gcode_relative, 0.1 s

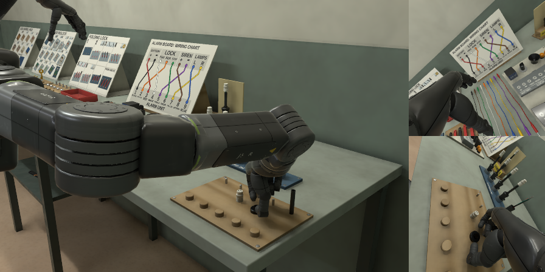R 420 -504 814, 0 0 -100, 60 80 0, 22, tips 17 21 106, 17 72 107, 6 43 74, -10 40 66, -21 39 60. L 438 361 1105, 0 0 -100, -100 0 0, 96, tips 15 12 123, 21 -106 124, 4 -106 125, -13 -107 122, -28 -104 102. Base. Camera -113 -926 1197, 64 70 -32, 74 -68 0

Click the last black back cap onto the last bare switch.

T1 G91 G1 X0.6 Y-0.5 Z-1.1 A0.0 B0.0 C0.0 S22.0
